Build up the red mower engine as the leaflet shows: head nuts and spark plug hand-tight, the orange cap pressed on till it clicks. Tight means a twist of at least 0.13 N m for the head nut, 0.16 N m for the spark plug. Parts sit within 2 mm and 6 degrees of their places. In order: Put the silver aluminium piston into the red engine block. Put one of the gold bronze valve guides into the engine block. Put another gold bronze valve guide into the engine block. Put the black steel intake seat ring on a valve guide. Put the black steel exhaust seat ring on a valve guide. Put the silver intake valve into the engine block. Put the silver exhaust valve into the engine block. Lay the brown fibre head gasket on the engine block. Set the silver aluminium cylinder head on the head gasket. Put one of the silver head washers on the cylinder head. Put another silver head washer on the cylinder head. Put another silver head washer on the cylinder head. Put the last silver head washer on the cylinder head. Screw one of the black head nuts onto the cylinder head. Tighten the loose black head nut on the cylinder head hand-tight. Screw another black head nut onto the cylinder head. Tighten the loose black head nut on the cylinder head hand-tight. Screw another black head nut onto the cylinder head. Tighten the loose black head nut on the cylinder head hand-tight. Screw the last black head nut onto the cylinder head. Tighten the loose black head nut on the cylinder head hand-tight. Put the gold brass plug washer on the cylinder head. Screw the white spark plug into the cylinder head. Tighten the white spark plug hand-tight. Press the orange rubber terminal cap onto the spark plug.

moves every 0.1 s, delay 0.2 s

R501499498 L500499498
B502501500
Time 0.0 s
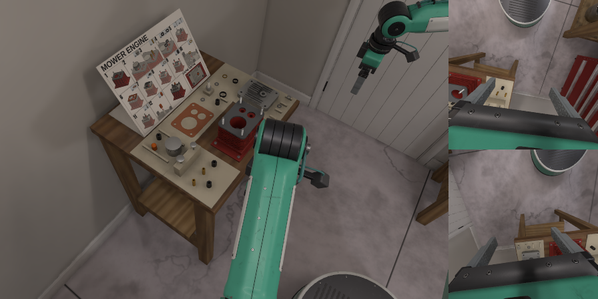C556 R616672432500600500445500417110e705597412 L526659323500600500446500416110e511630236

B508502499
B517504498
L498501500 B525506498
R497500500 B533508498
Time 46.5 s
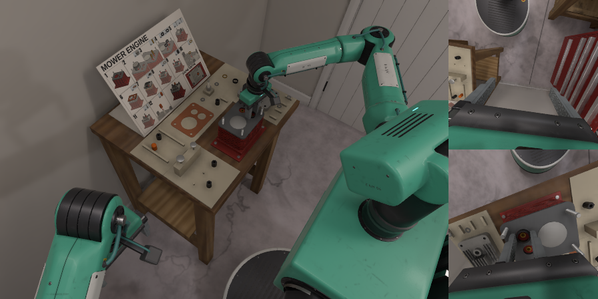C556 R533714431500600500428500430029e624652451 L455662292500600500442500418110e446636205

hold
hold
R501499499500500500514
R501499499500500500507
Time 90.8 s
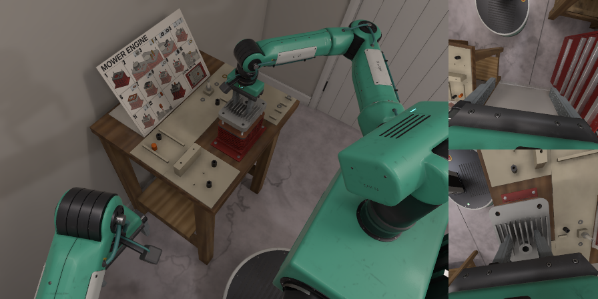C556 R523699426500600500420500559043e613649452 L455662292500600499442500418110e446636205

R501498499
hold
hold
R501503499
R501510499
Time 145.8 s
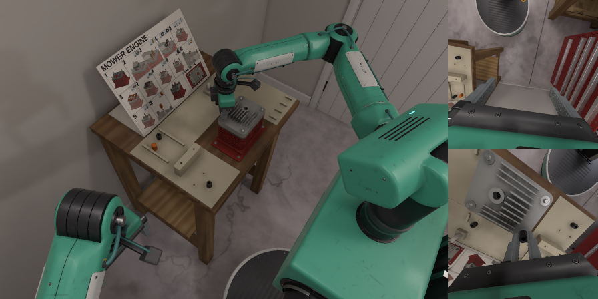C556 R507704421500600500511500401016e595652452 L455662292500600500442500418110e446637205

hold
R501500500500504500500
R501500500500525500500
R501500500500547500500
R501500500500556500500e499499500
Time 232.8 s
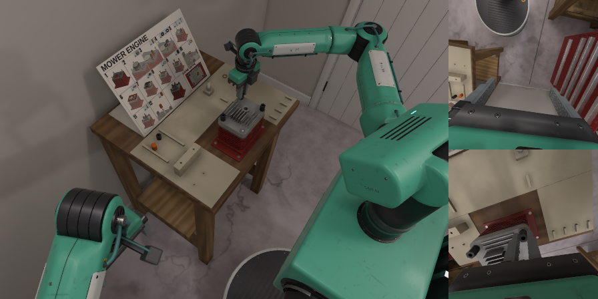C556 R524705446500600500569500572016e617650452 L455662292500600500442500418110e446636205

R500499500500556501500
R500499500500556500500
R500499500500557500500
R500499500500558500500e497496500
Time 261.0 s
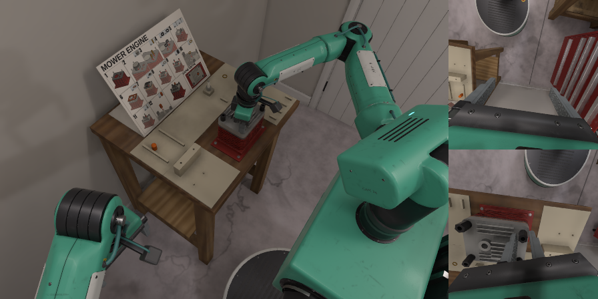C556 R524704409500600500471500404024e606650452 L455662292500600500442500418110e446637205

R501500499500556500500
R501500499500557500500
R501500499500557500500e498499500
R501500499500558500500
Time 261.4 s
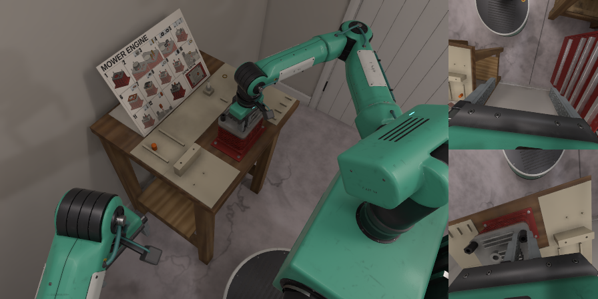C556 R524704409500600501431500427016e606650452 L455662292500600500442500418110e446637205

R501500499500556501500e500498500
R501500499500557501500
R501500499500557500500
R501500499499557500500e499500500
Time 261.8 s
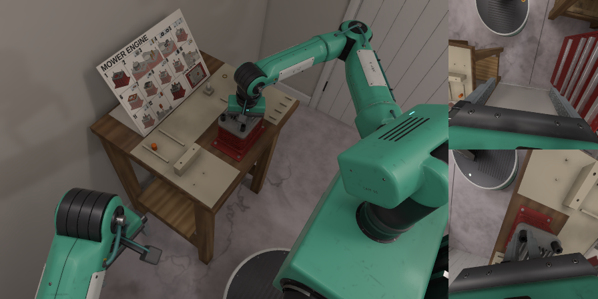C556 R524704409500600501401500516016e606649452 L455662292500600500442500418110e446637205

R501500499500558501500
R501500499500557500500e499497500
R501500499500556500500
R501500499500557500500
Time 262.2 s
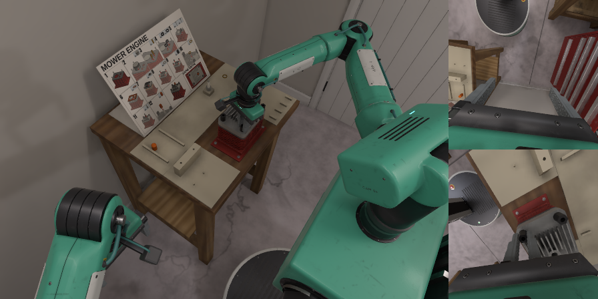C556 R524705409500600501450499586016e606649452 L455662292500600500442500418110e446636205

R501500499500558501500
R501500499500557501500e500498500
R501500499500556500500
R501500499500558500500
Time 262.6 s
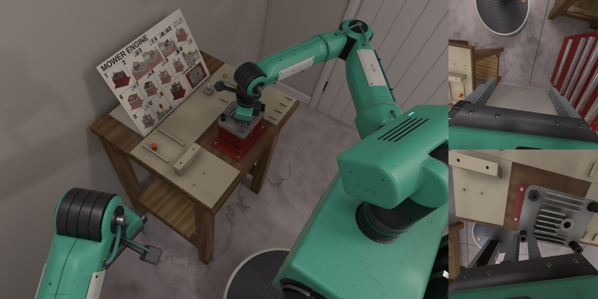C556 R524705409500600501534499594016e606649452 L455662292500600500442500418110e446637205

R501500499499558501500
R501500499499557500500e500497500
R501500499500557500500
R501500498500557500500
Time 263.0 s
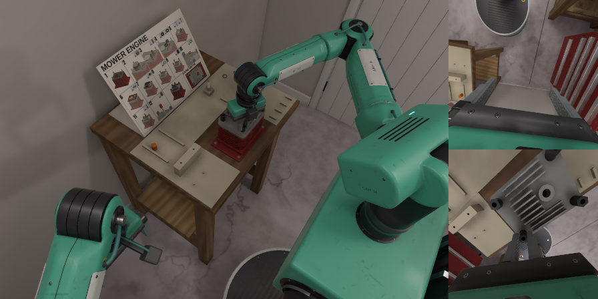C556 R524705409500600501589500545016e606648452 L455662292500600500442500418110e446637205

R501500498500557500500
R501500498500554500500e498497500
R501500499500533501500
R501500499500512501500
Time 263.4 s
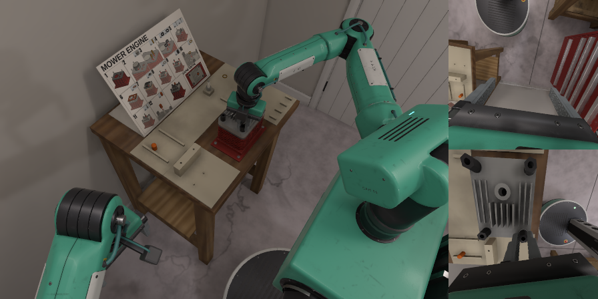C556 R524705409500600501587500451016e606648452 L455662292500600499442500418110e446637205

hold
hold
R500499499500475500514
R500499499500451500508
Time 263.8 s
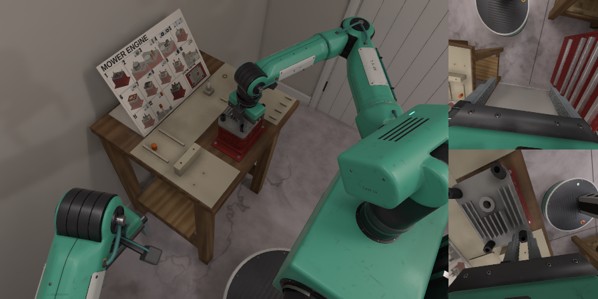C556 R524705409500600501569501427016e606647452 L455662292500600500442500418110e446637205

R501499499500444500500
R501499499500443500500e501500501
R501500500500443500500
R501499500500444500500
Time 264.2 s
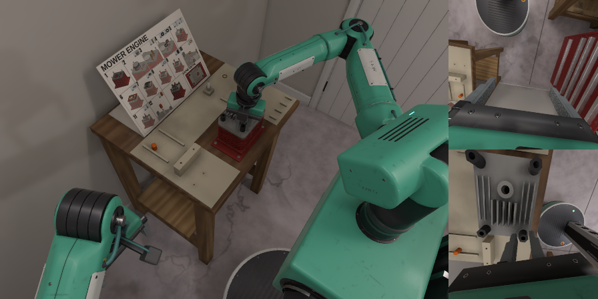C556 R524705409500600500597500477024e606648452 L455662292500600500442500418110e446637205

R501499500500444500500
R501500499500443500500e499499500
R501499499500443501500
R501499499500443501500
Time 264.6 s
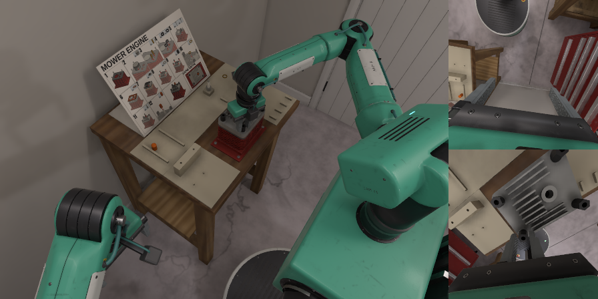C556 R524705409500600500580500560024e606649452 L455662292500600500442500418110e446636205

R501499500500443500500
R501499500500443500500e498501500
R500499500500443500500
R501500499501443500500e498499500
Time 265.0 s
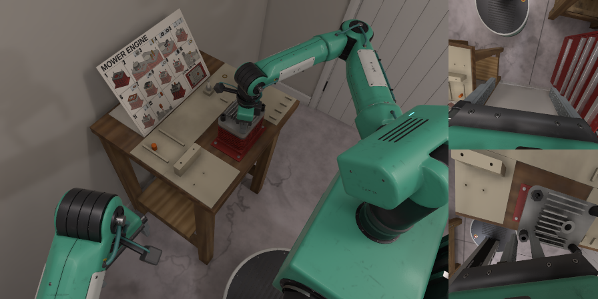C556 R524705409500600500517500599024e606649452 L455662292500600500442500418110e446637205

R501500499501442500500
R501499500500443500500
R501499500500443500500e499501500
R501499500500443500500
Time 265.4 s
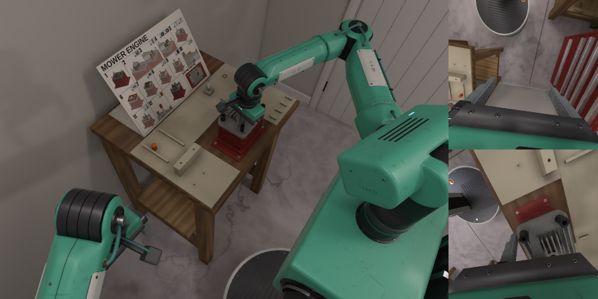C556 R524705409500600501427499569024e606649452 L455662292500600500442500418110e446637205

R501499499500443500500
R501500499500443500500e500499500
R501499500500443500500
R501499500500443500500
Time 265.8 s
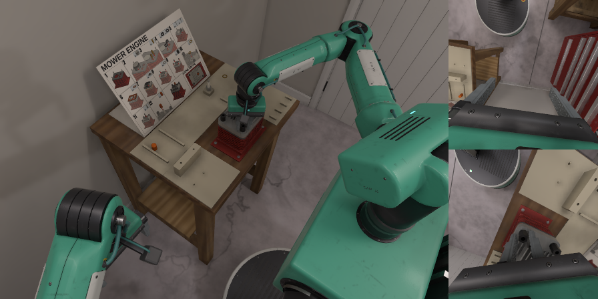C556 R524705409500600500400500499024e606650452 L455662292500600500442500418110e446636205

R501499499500443500500
R501500499501446500500e497500500
R501499500501467500500
R501499500500493500476
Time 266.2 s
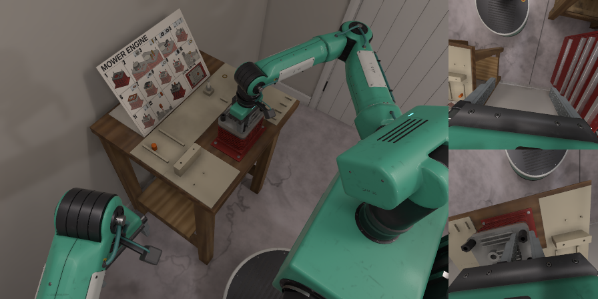C556 R524705409500600500436500423024e606650452 L455662292500600500442500418110e446637205

R501500499500522500500
R501500499500546500500
R501500499500556500500e498500500
R501500499500558500500
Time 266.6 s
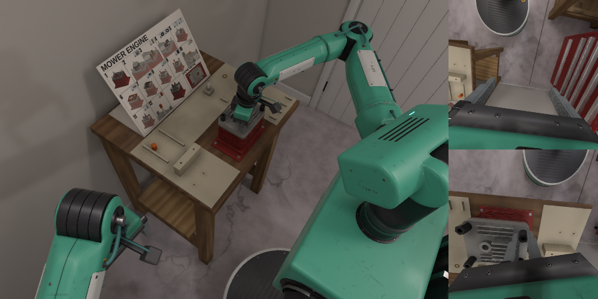C556 R524705409500600501457500410016e606650452 L455662292500600500442500418110e446637205

R501500499500557500500e498499500
R501500499500556501500
R501500499500557501500e500498500
R501499499499557500500
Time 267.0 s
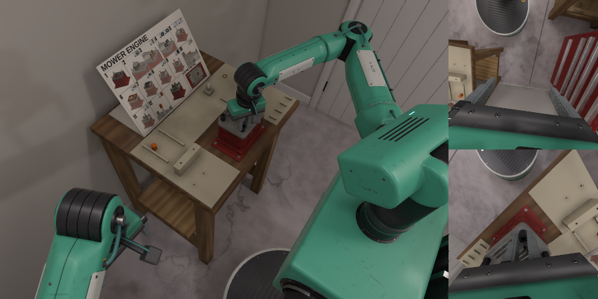C556 R524705409500600501404501474016e606650452 L455662292500600500442500418110e446636205

R501499499499557500500
R501499499500557501500e500499500
R501499499500557501500
R501499499500557500500
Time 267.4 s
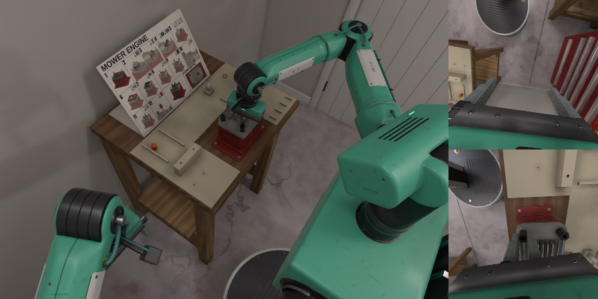C556 R524705409500600500418500557016e606649452 L455662292500600500442500418110e446637205

R501499499500557500500e498499500
R501499499500557501500
R501500499500556501500
R501500499500556500500e499497500
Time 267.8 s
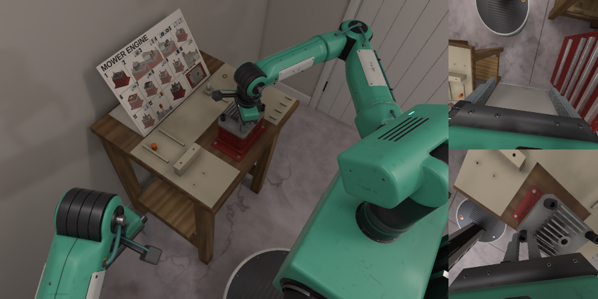C556 R524705409500600500491500600016e606649452 L455662292500600500442500418110e446636205

R501500499500556500500
R501500499500557500500
R501500499500557500500
R501500499500557500500e500498501
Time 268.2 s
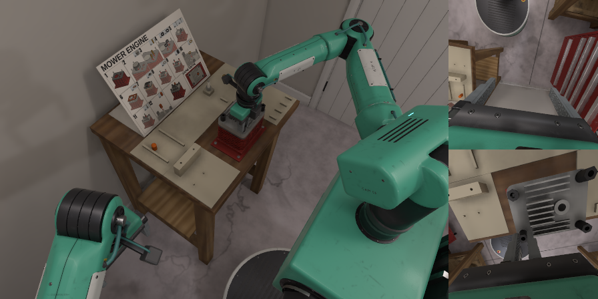C556 R524705409500600501570500572016e606648452 L455662292500600500442500418110e446637205

R501500499500557501500
R501500499500557501500
R501499499499557500500e500498500
R501499499499552500500
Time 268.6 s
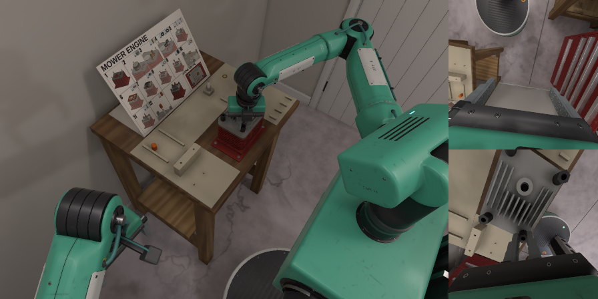C556 R524705409500600501600500492016e606648452 L455662292500600500442500418110e446636205

R501499499500533500500
hold
hold
hold
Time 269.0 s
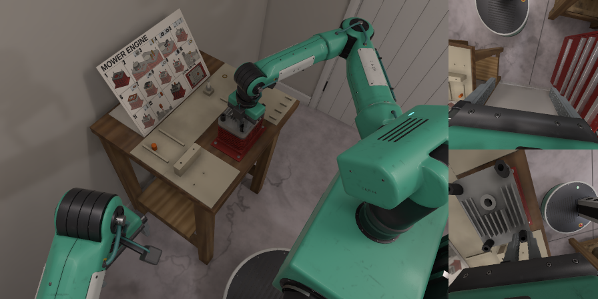C556 R524705409500600500570500429016e606647452 L455662292500600500442500418110e446637205

R501499499500476500515
R501499499500452500508
R501499499500444500500e498501500
R501500500500442500500
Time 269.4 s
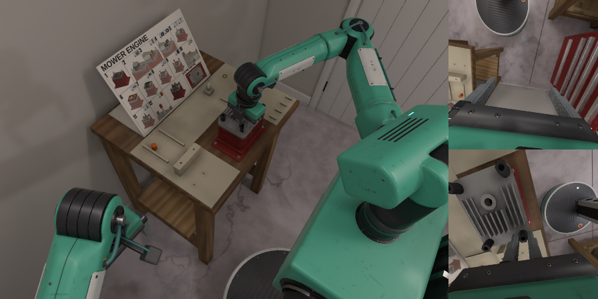C556 R524705409500600500579500439029e606647452 L455662292500600500442500418110e446637205

R501500500500443500500
R501500500500443500500e499500500
R500499500500443501500
R500499499500442501500
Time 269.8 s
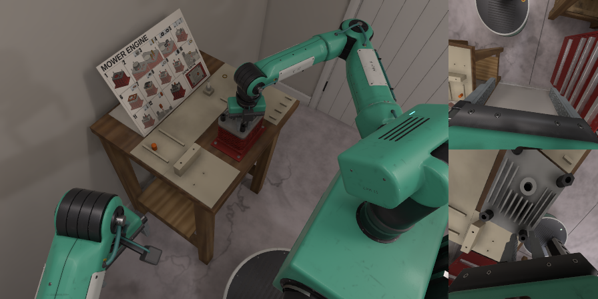C556 R524705409500600500599500510024e606648452 L455662292500600500442500418110e446636205

R501499499500444500500
R501499500501444500500e498500500
R501499500501443500500
R501499499500442500500
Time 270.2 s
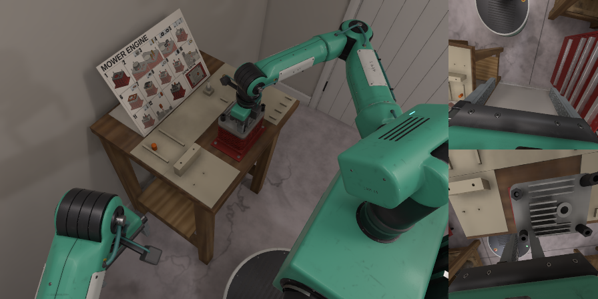C556 R524705409500600500547500588024e606649452 L455662292500600500442500418110e446636205

R501499499500443500500e500499500
R502500500500443500500
R501499500500444500500
R501499499500443500500
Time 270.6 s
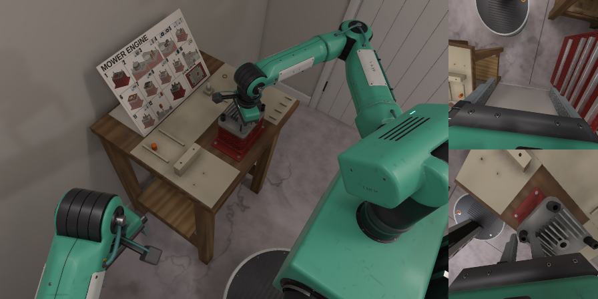C556 R524705409500600500472500596024e606649452 L455662292500600500442500418110e446637205

R501499499500443500500e498500500
R501499500500444500500
R501500500500443500500
R501500499500443500500e499499500
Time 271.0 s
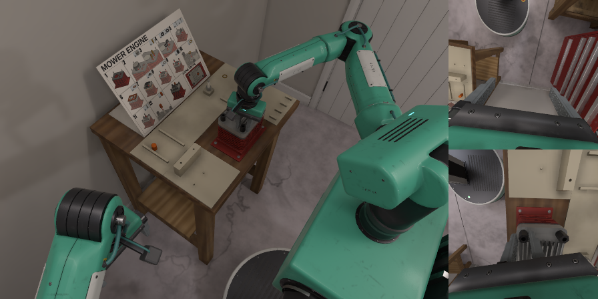C556 R524705409500600500405500531024e606649452 L455662292500600500442500418110e446637205

R501499499501443500500
R501499500501443500500
R501499500500443500500
R501499500500447500500e499501500
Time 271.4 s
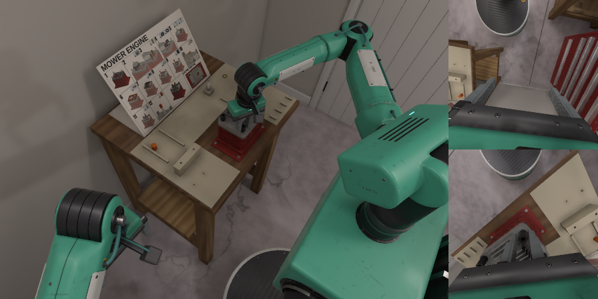C556 R524705409500600500410500457024e606649452 L455662292500600500442500418110e446637205

R501499499500467500500
R501499499500492500476
R501500499500522500500
R500499499500546500500
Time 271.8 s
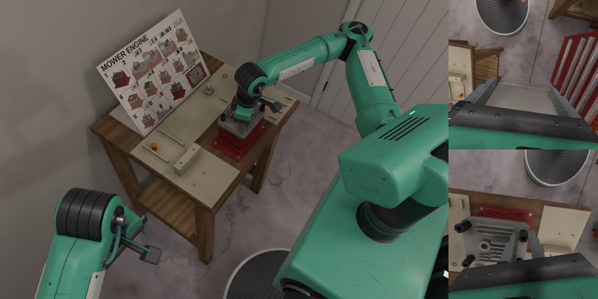C556 R524705409500600500471500404024e606650452 L455662292500600500442500418110e446636205

R500500499500556500500e498496500
R500500499500557500500
R501500499500557500500
R501500500500557500500
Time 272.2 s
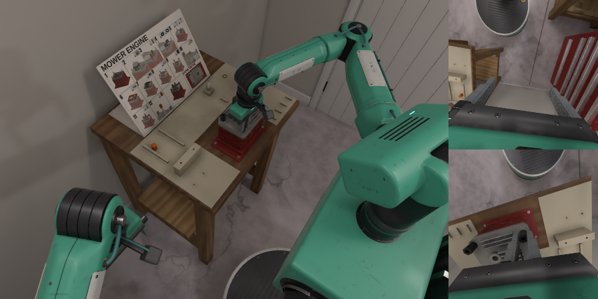C556 R524705409500600500432500427016e606649452 L455662292500600500442500418110e446637205

R501499500500557500500
R501499500500557500500e499497500
R501499499500557500500
R501499499500557501500
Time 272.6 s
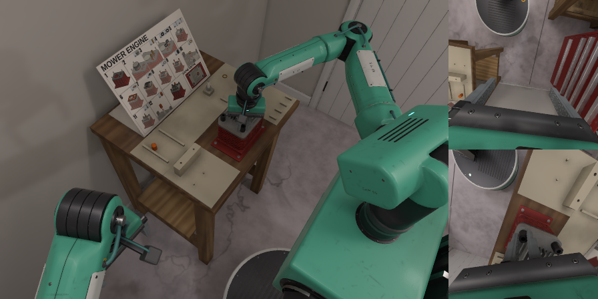C556 R524705409500600500400500505016e606650452 L455662292500600500442500418110e446637205

R501499499500557501500
R501499499500557500500e498499500
R501499499500557500500
R501499499500558500500e501497501
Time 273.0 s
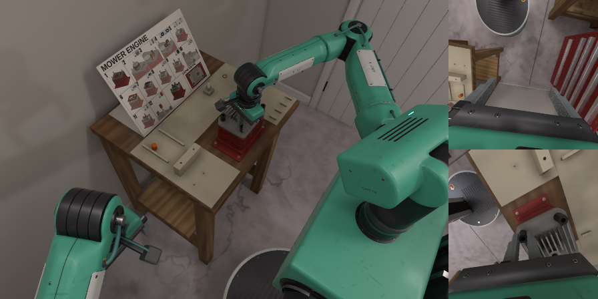C556 R524705409500600500440500580016e606650452 L455662292500600500442500418110e446637205

R501499499500557500500
R501500499500558501500
R501500499500557501500e500499500
R501500499500556500500
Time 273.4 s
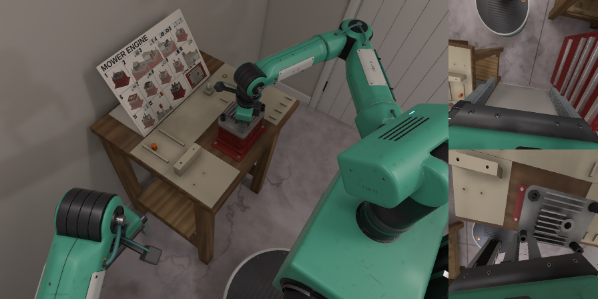C556 R524705409500600500523500597016e606648452 L455662292500600500442500418110e446636205

R501500499500557500500
R501500499500558500500e498500500
R501500498500557500500
R501500498500557501500e499499500
